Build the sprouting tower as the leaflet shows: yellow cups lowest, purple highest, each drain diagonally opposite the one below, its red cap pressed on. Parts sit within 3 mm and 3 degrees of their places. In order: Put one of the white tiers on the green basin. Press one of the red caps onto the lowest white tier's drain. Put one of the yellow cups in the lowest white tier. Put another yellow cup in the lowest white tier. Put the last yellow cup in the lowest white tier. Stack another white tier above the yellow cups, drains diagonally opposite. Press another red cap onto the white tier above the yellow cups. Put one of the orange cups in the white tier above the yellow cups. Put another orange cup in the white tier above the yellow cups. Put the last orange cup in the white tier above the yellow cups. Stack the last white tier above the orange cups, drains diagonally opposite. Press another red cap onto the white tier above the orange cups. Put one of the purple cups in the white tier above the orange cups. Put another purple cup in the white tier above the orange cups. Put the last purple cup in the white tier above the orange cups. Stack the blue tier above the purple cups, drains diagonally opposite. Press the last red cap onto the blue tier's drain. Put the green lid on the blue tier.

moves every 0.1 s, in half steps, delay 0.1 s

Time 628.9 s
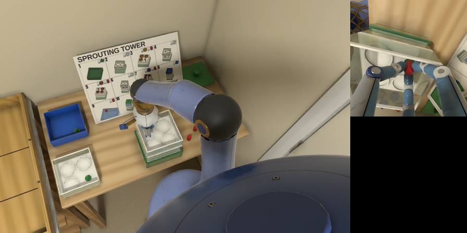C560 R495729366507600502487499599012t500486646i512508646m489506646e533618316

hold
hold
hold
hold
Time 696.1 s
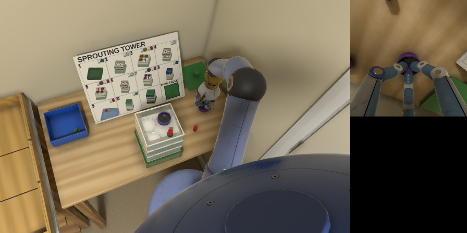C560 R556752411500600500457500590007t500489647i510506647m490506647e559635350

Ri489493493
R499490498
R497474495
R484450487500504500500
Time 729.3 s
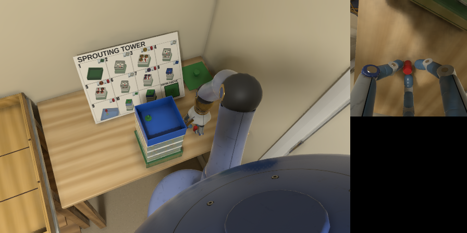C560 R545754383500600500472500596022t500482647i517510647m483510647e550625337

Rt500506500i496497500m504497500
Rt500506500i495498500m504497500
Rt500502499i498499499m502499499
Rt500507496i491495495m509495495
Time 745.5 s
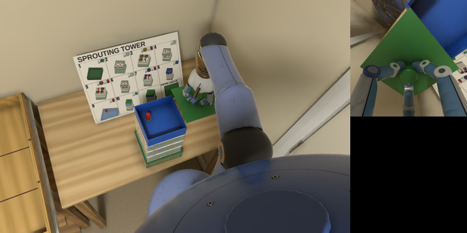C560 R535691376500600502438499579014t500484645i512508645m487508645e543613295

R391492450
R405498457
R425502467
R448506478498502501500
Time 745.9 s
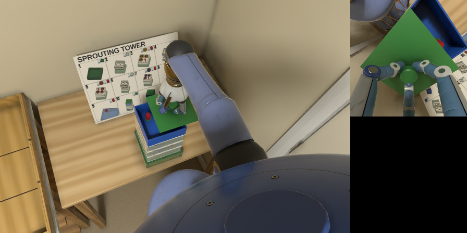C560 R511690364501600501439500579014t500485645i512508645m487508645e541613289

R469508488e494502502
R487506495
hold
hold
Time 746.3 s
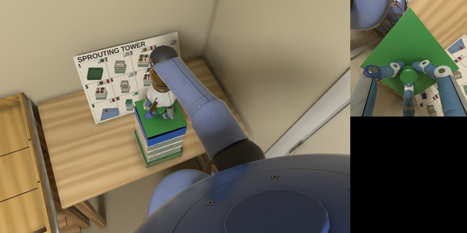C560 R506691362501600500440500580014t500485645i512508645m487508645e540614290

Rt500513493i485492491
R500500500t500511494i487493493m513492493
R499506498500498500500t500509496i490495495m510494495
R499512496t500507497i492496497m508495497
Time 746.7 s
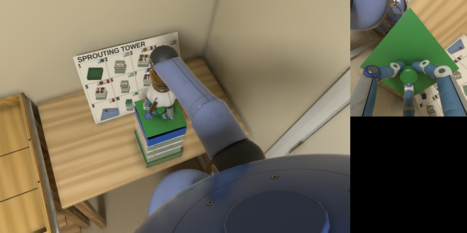C560 R506691362500600500439500580014t500485645i512508645m487508645e540614290

R500516497499498498500t500505497i494497497m506496497
R499516498t500505498i495498498m505496498
R500514500t500504498m504497498
R500510500i496499498
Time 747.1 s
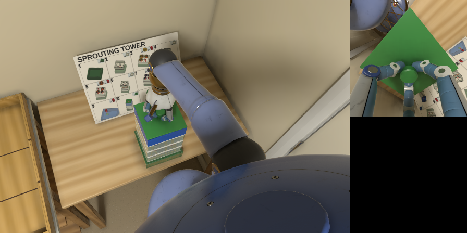C560 R505695362501600499438501579015t500484645i513508645m487509645e540614291

Ri496499499
Rt500504499i497499499m503498499
Rt500503499
hold
R500504500t500502499i498500499m502498499
Rt500501500i499500500m501499500
Rt500499500i501500500m499500500
Rt500498500i501501500m499501500
Rt500497500i502501500m498501500
Rt500496501i503502501m497502501
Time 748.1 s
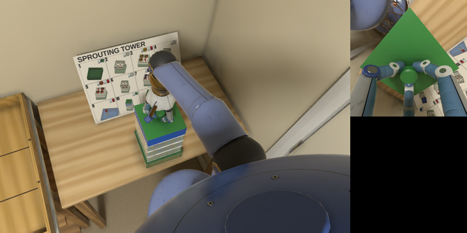C560 R506696362501600500438501579017t500483644i513509644m486509644e540614291

Rt500492501i507504501m493504501
Rt500484502i515508502m485508502
Rt500476502i523512502m478512502
Rt500476501i523512501m477511501
Rt500482501i520511501m481509501
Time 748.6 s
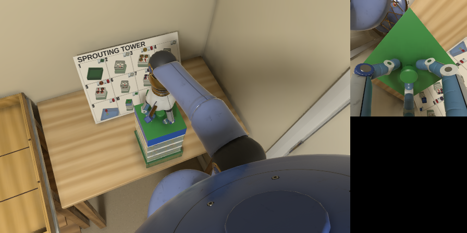C560 R506695362501600500438501579049t500465646i526516645m473516645e540614291

Rt500493500i515508501m486507501
Rt500502500i502501501m499500501
R500498500t500504500i498499501m503499501
R498490501t500504500
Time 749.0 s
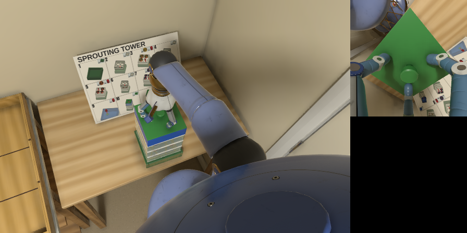C560 R506695362501600500438500579073t500456646i538522645m461522646e540614291

R498474501t500505501i496498501m504498501
R502460499t500505500i496498500m504498500
R505452494t500501500i500500501m501500500
R509448489t500504499i495497499m506497499
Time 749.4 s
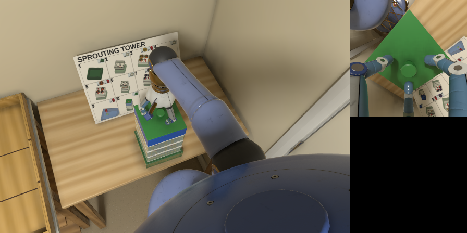C560 R506689361501600500438501579062t500461647i534520646m466520647e540614288

R513452481t500502500i499499500m502499500
R516458474t500503500i497498500m503498500
R514472475t500500501i500500501m499500500
R512482482
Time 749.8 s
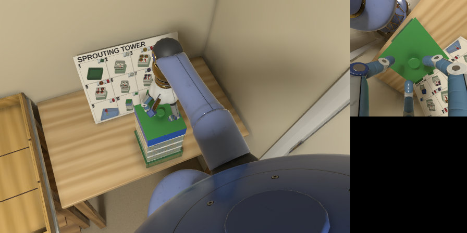C560 R508680357501600500438500579057t500464646i532518646m469518646e539615281

Rt500499500
hold
R500500500
hold
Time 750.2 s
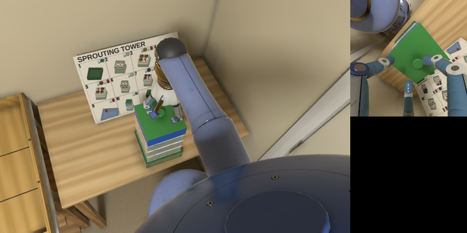C560 R509678355501600500438501579058t500463647i532518647m468518646e539615280

hold
hold
hold
hold
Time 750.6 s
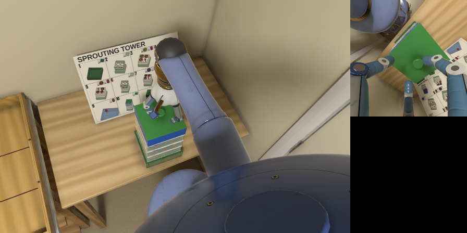C560 R509678355501600500438501579058t500463647i532518647m468518646e539615280

hold
hold
hold
hold
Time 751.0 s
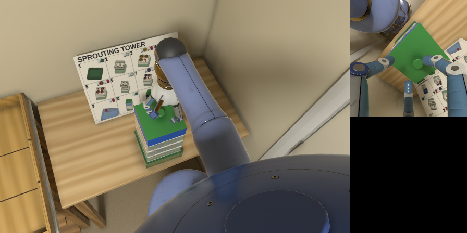C560 R509678355501600500438501579058t500463647i532518647m468518646e539615280

done
